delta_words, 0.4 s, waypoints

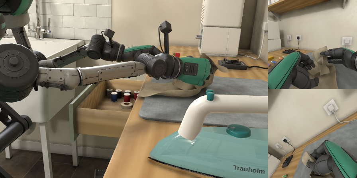R 209 201 880, 31 22 93, 95 2 -32, 0, tips 18 38 125, 22 53 126, 3 52 125, -12 47 122, -27 49 109. L 95 231 906, 67 63 -39, -72 46 -52, 31, tips 15 -24 124, 21 -69 125, 4 -70 125, -12 -70 121, -27 -72 109. Camera 471, 1 31 95, 100 -3 0

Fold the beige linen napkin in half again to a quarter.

R right 0 tipnear 1t499523491i497485494m501494497r500500499l500500500 L right 34 down 14 near 17 tipnear 4 ccw 3 tipleft 2 open 1t500500500i500500500m500500501r500500500l500500500
